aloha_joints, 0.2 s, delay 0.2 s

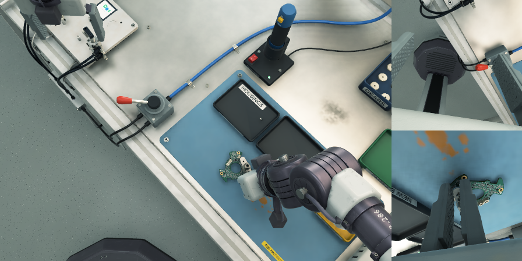R joints 77 80 -107 116 -46 -12 92, 387 -383 9, 23 19 -96, -45 89 7, 10. L joints 103 -15 -120 33 -83 35 136, 620 -10 198, 0 0 -100, 0 -100 0, 104. Torso joints 754. Camera 209 -266 862, 31 1 -95, 3 -100 0
[1.803, -0.254, -2.089, 0.573, -1.445, 0.603, 2.377, 1.00, 1.337, 1.404, -1.870, 2.028, -0.797, -0.217, 1.609, 0.10, 0.754]

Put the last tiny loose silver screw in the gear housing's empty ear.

[1.803, -0.254, -2.088, 0.574, -1.445, 0.603, 2.377, 1.00, 1.368, 1.432, -1.845, 2.055, -0.852, -0.200, 1.624, 0.10, 0.754]
